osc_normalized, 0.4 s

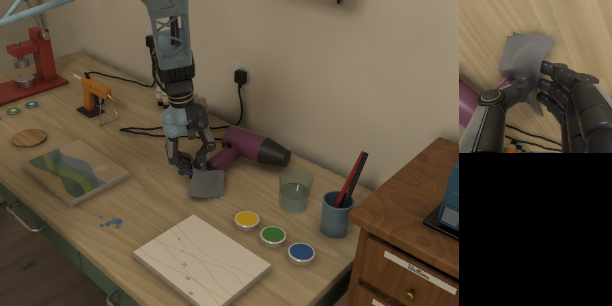R 774 -27 817, 11 -8 -99, -81 57 -13, 0, tips 0 -11 175, 30 13 179, 0 12 177, -30 13 178. Camera 40 -830 1534, 62 57 -53, 69 -73 2

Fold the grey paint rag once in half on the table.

[-0.180, 0.128, -0.125, 0.065, 0.079, 0.001, 1.00, 0.000, 0.000, 0.000, 0.000, 0.000, 0.000, 0.000, 0.000, 0.000, 0.000, 0.000, 0.000]
